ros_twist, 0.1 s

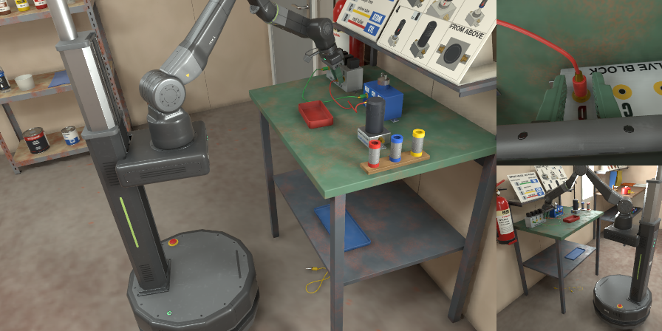R 723 260 917, 33 5 -94, -15 99 0, 28. Base. Camera 249 -1279 1570, 4 84 -54, 99 -12 -11

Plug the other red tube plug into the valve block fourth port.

twist: {linear: {x: 0.000, y: 0.000, z: 0.000}, angular: {x: 0.00, y: 0.00, z: 0.00}}
gripper: {position: 0.035}
cmd_vel: {linear: {x: -0.003, y: -0.001}, angular: {z: 0.00}}
